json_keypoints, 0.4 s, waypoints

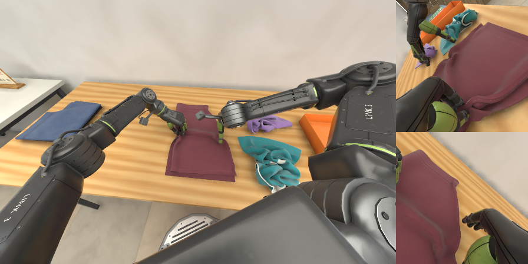R 416 -273 67, 0 -1 -100, 88 -48 0, 96, tips 15 -12 123, 21 105 124, 4 106 126, -13 107 122, -28 104 102. L 511 -98 23, -1 -4 -100, 47 88 -4, 0, tips 17 -45 122, 16 -60 126, 4 -53 124, -13 -50 122, -28 -52 109. Base. Head -22 50. Camera 94 -31 528, 59 -24 -77, -38 -93 0
{"right": {"points": [416.1, -272.1, 187.1, 364.7, -245.3, 67.1, 466.7, -300.6, 67.2], "thumb": [14.9, -12.0, 123.0], "index": [21.3, 105.4, 124.3], "middle": [3.8, 106.2, 125.5], "ring": [-12.7, 106.5, 121.8], "little": [-28.2, 104.1, 102.4]}, "left": {"points": [512.0, -92.9, 143.1, 515.4, -88.7, 22.8, 506.0, -106.4, 23.6], "thumb": [17.3, -45.5, 122.3], "index": [16.3, -59.6, 125.8], "middle": [4.0, -53.0, 124.2], "ring": [-12.6, -50.2, 122.1], "little": [-27.6, -51.7, 109.3]}, "base": [0.0, 0.0, 0.000], "head": [-0.386, 0.873]}

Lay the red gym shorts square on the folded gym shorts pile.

{"right": {"points": [431.3, -261.2, 146.9, 380.3, -234.2, 26.9, 481.7, -289.6, 27.0], "thumb": [14.9, -12.2, 123.2], "index": [21.2, 105.6, 124.4], "middle": [3.8, 106.8, 125.5], "ring": [-12.7, 106.5, 121.9], "little": [-28.2, 104.2, 102.4]}, "left": {"points": [512.2, -92.8, 142.5, 515.5, -88.7, 22.2, 506.2, -106.3, 23.0], "thumb": [19.1, -70.9, 108.6], "index": [19.7, -38.3, 117.2], "middle": [4.3, -47.4, 120.8], "ring": [-12.6, -50.1, 122.1], "little": [-27.6, -51.6, 109.3]}, "base": [0.0, -0.1, 0.000]}
